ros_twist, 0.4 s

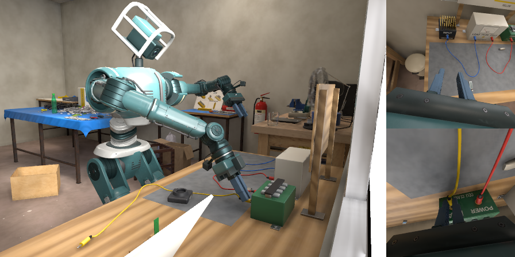R 645 -228 45, 56 -1 -83, 2 100 0, 9. L 414 325 216, 62 -17 -77, -27 -96 0, 30. Base. Camera 903 -958 375, -51 84 -17, 85 52 2

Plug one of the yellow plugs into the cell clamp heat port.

right_twist: {linear: {x: 0.001, y: -0.004, z: 0.007}, angular: {x: 0.00, y: 0.00, z: 0.00}}
right_gripper: {position: 0.000}
left_twist: {linear: {x: 0.000, y: 0.000, z: 0.000}, angular: {x: 0.00, y: 0.00, z: 0.00}}
left_gripper: {position: 0.030}
cmd_vel: {linear: {x: 0.000, y: 0.000}, angular: {z: 0.000}}
